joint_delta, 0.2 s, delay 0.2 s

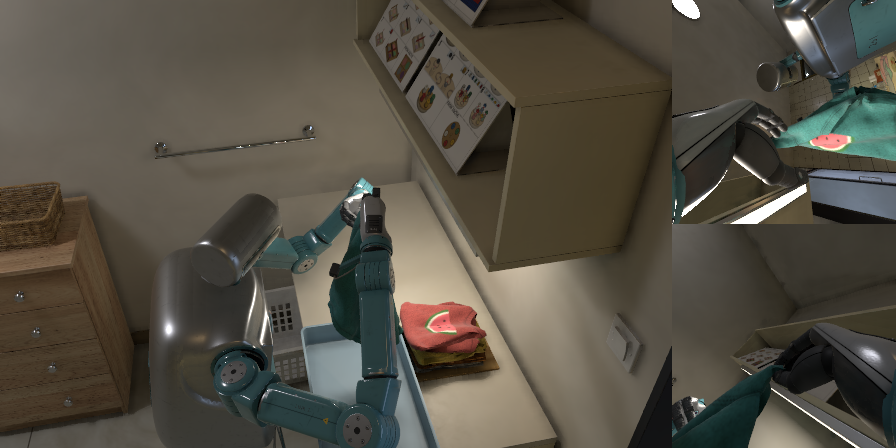R joints 111 46 -57 115 103 -20 13, 413 -7 596, 26 88 -41, 11 39 91, 0, tips 15 41 122, 21 56 125, 5 55 124. L joints 51 26 3 95 141 -88 -101, 444 171 406, 25 -97 -2, 81 22 -55, 68, tips 15 -5 124, 21 -88 125, 4 -89 125. Torso joints 262. Base. Camera 136 -1081 1378, 14 79 -60, 98 -20 -3

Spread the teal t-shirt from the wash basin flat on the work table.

R435466568476594456379500t502512495i499489496m499497499 L561467475506486462455503t500502500i500498500m500498500
